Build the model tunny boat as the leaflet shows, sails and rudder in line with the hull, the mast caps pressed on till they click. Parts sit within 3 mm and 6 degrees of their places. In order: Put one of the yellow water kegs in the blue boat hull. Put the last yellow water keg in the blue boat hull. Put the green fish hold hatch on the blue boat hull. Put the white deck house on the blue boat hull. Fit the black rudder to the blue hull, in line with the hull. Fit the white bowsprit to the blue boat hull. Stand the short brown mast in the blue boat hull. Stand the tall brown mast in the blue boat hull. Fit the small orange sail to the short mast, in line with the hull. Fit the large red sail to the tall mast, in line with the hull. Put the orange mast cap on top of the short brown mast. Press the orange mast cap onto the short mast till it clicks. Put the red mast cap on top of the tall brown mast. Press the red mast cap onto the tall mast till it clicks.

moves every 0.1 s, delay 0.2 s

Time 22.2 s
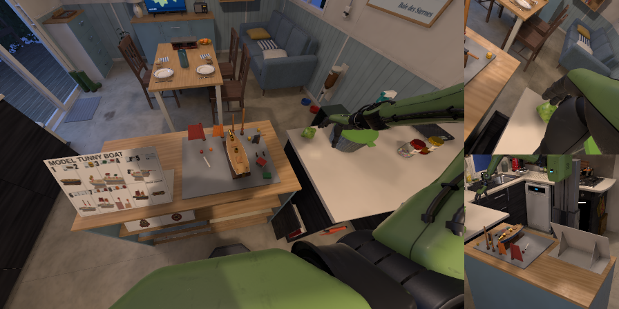C554 R607626367500600502484498599096t515488623i521606624m504606625r487607622e607528292 E492555

hold
Rm500498500
Ri498500500m500481499r500489501
Ri496500500m500456485r500458494
Ri495500500m502445462r502437467
Rm502460457r503450448
Ri498500500m502483469r502479458
Rr501496480
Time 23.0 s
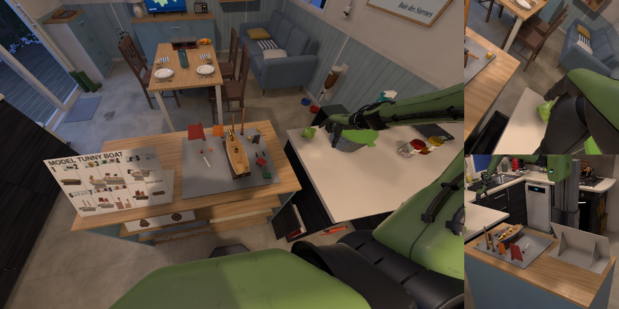C554 R607626367500600502484498599076t515488623i517605624m505552599r488550602e607528292 E492555

Rm500499494r500499493
Rt500501500i500499500m500500496r500500495
R500501497502500500500t500509501i500491501r500501496
R500502493505501500500t500513501i500489501
R498503487509502499500t500515501i500485501
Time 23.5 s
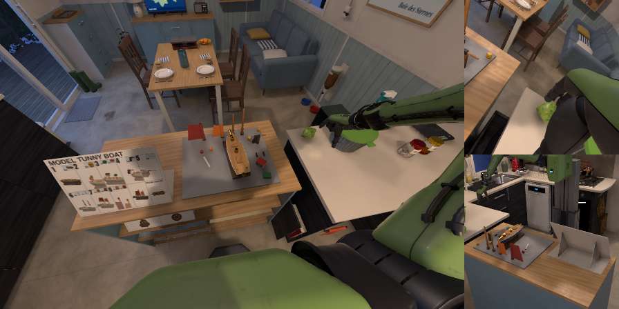C554 R607626367500600502484498599070t515489623i515604624m506544575r490540567e607528292 E492555

R494504483512504499500t500513500i500486500
R488505479513505498500t500513500i500487500
R483504477514506498500t500514500i500488500
R479504476513507498500t500507500i500495500m500500499
R478503476512509498500t501517498i501484498m500500497r500500497
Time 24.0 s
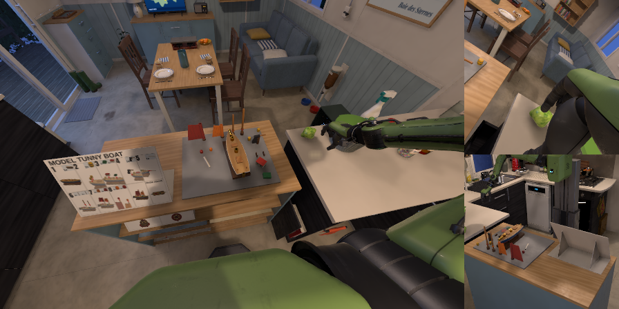C554 R604628360503598520490480597037t515511624i516582625m506544575r490540566e616534279 E492555

R477503476510510498500t500502500i500498500m501500500r500499500
R477503477508511498500t500502500i500496500m500500501r500500501
R476503477505512499500t499495501i499505501
R474504475502513500500
R473506474499513501500
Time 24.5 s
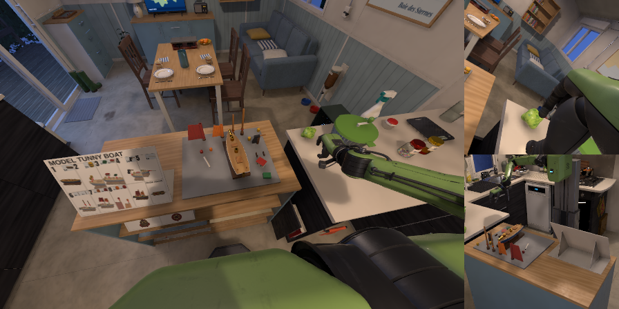C554 R592630348512592536505463593023t515521624i516572625m506544574r490540566e624561255 E492555

R474508474496512502500
R477508477495510502500
R481506482495507502500
R488504489496503502500
R495503495498501501500
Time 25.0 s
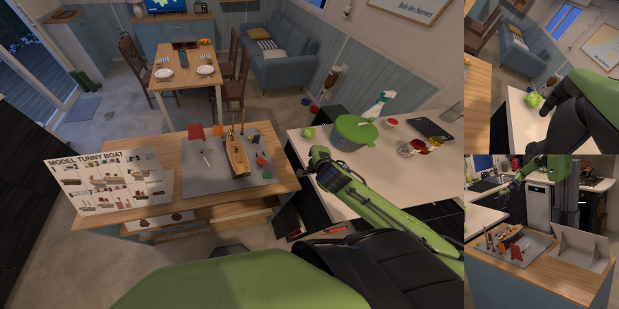C554 R580633335516594529525468591026t515519625i515575625m506544574r490540566e613595242 E492555

R499501499
R500500500500500500500
hold
B501500505
B502500517
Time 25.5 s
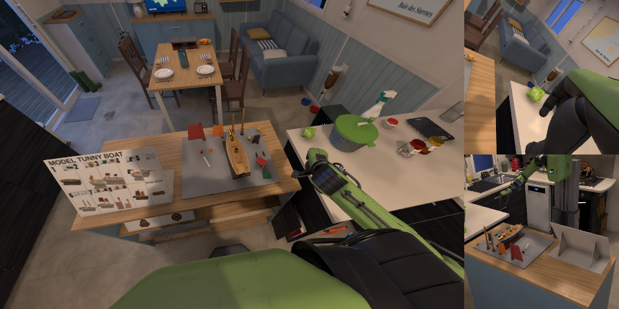C554 R577633333515595527527470591026t515519625i515575625m506544574r490540566e609601240 E492555

B504500533
R499501502 B506500549
R498501503 B508500562
B509501570
R498500501 B509501574
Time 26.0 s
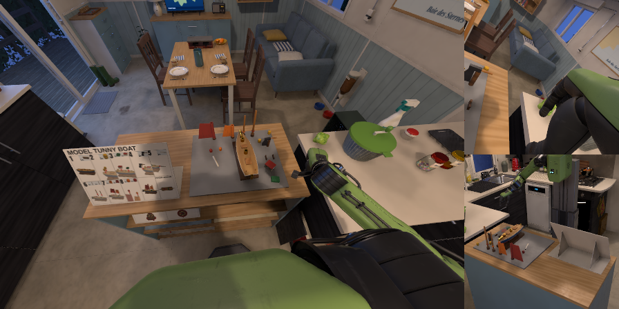C554 R577633333515595527527470591026t515519625i515575625m506544574r490540566e609601238 E492555

B509501572
B508501566
B507500557
B506500544
B504500528
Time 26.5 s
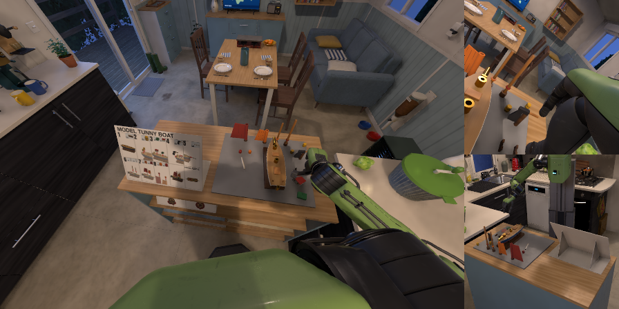C554 R577633333515595527527470591026t515519625i515575625m506544574r490540566e609602237 E492555

R501499499
R502499498
hold
hold
hold
